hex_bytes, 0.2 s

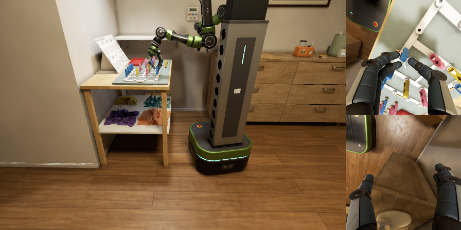R 307 321 1966, 6 100 3, -50 0 86, 126, tips 0 -75 146, 12 74 147, -12 74 147. L -122 343 1387, 11 99 2, -89 11 -45, 14, tips 0 18 144, 12 -16 147, -12 -10 145. Base. Camera 1188, 0 48 88, 100 0 0

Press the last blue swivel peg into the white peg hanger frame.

80080080080080080000080080080080080080080080080072179C6DE800800800C068007E880080080F7FE800800800800800800
